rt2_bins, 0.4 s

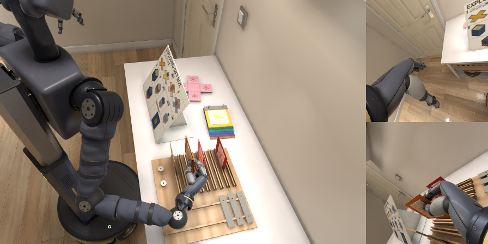R 254 -475 150, 58 81 0, 81 -58 7, 0, tips 16 39 124, 24 53 125, 9 52 125, -10 42 56, -22 42 51. L 317 374 342, 0 0 -100, -100 0 0, 96, tips 15 12 123, 21 -106 124, 4 -106 125, -13 -107 122, -28 -104 102. Base. Camera -168 -729 1002, 50 38 -78, 66 -75 6

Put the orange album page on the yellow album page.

0 130 128 175 128 128 128 255 128 128 128 128 128 128 128 128 128 128 128 128 128 128 128 128 128 128 128 128 128 0 128 128 128 128 128 128 128 128 128 128 128 128 128 128 128 128 128 128
